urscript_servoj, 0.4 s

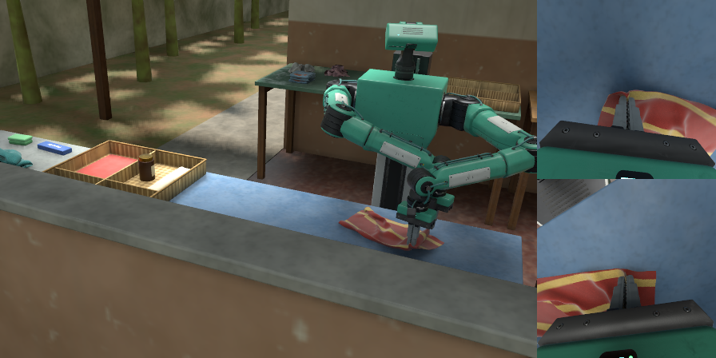R joints 94 -13 -107 80 98 -73 106, 469 217 47, -1 0 -100, 26 97 0, 3. L joints 89 37 -100 95 88 -79 -137, 616 178 50, 1 0 -100, -26 -97 0, 2. Torso joints 558. Base. Camera 2111 305 903, -84 -35 -41, -40 92 2
servoj([1.6451, -0.2309, -1.8643, 1.3906, 1.7084, -1.2792, 1.8519]) # right
rq_move(249) # right
servoj([1.5585, 0.6466, -1.7511, 1.6578, 1.5356, -1.3773, -2.3836]) # left
rq_move(249) # left
set_torso([0.558])
set_base([0.000, 0.000, 0.0000])

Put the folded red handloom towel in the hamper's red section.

servoj([1.6434, -0.2331, -1.8700, 1.3895, 1.7012, -1.2740, 1.8810]) # right
rq_move(248) # right
servoj([1.5529, 0.6454, -1.7527, 1.6538, 1.5289, -1.3710, -2.3860]) # left
rq_move(248) # left
